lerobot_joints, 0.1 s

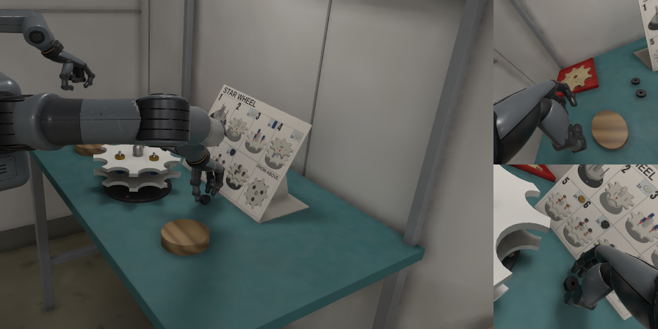R joints 83 78 -97 103 -109 36 -137, 572 -204 893, -1 -1 -100, 97 23 -1, 40, tips 17 18 124, 26 75 125, 6 75 124, -13 40 67. L joints 107 124 -103 124 -93 56 -138, 465 341 1068, 4 -13 -99, -97 -25 -1, 21, tips 17 -21 107, 26 -72 109, 6 -44 75, -13 -41 66. Torso joints 636. Base. Camera -216 -1130 1539, 65 64 -41, 72 -68 9
{"right_j1.pos": 83.3, "right_j2.pos": 78.3, "right_j3.pos": -97.2, "right_j4.pos": 103.1, "right_j5.pos": -108.7, "right_j6.pos": 36.0, "right_j7.pos": -137.4, "right_grip.pos": 42, "right_thumb_x.pos": 17.1, "right_thumb_y.pos": 18.3, "right_thumb_z.pos": 124.0, "right_index_x.pos": 26.1, "right_index_y.pos": 74.7, "right_index_z.pos": 124.6, "right_middle_x.pos": 5.6, "right_middle_y.pos": 75.4, "right_middle_z.pos": 124.4, "right_ring_x.pos": -13.1, "right_ring_y.pos": 40.2, "right_ring_z.pos": 67.1, "left_j1.pos": 106.9, "left_j2.pos": 124.0, "left_j3.pos": -102.6, "left_j4.pos": 124.4, "left_j5.pos": -92.8, "left_j6.pos": 55.5, "left_j7.pos": -138.3, "left_grip.pos": 22, "left_thumb_x.pos": 17.1, "left_thumb_y.pos": -20.7, "left_thumb_z.pos": 107.2, "left_index_x.pos": 26.3, "left_index_y.pos": -72.5, "left_index_z.pos": 108.7, "left_middle_x.pos": 5.6, "left_middle_y.pos": -43.6, "left_middle_z.pos": 74.5, "left_ring_x.pos": -13.2, "left_ring_y.pos": -40.6, "left_ring_z.pos": 66.2, "t1.pos": 635.5, "forward.pos": 0.0, "left.pos": 0.0, "turn_left.pos": 0.0}

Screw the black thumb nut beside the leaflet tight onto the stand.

{"right_j1.pos": 82.3, "right_j2.pos": 77.4, "right_j3.pos": -97.4, "right_j4.pos": 102.6, "right_j5.pos": -110.4, "right_j6.pos": 35.3, "right_j7.pos": -136.1, "right_grip.pos": 42, "right_thumb_x.pos": 17.1, "right_thumb_y.pos": 18.5, "right_thumb_z.pos": 123.9, "right_index_x.pos": 26.0, "right_index_y.pos": 75.3, "right_index_z.pos": 124.7, "right_middle_x.pos": 5.6, "right_middle_y.pos": 75.0, "right_middle_z.pos": 124.5, "right_ring_x.pos": -13.1, "right_ring_y.pos": 39.9, "right_ring_z.pos": 67.1, "left_j1.pos": 106.9, "left_j2.pos": 124.0, "left_j3.pos": -102.6, "left_j4.pos": 124.4, "left_j5.pos": -92.8, "left_j6.pos": 55.5, "left_j7.pos": -138.4, "left_grip.pos": 22, "left_thumb_x.pos": 17.1, "left_thumb_y.pos": -20.0, "left_thumb_z.pos": 107.4, "left_index_x.pos": 26.5, "left_index_y.pos": -73.0, "left_index_z.pos": 108.7, "left_middle_x.pos": 5.6, "left_middle_y.pos": -44.1, "left_middle_z.pos": 74.2, "left_ring_x.pos": -13.4, "left_ring_y.pos": -40.7, "left_ring_z.pos": 65.6, "t1.pos": 635.6, "forward.pos": 0.0, "left.pos": 0.0, "turn_left.pos": 0.0}
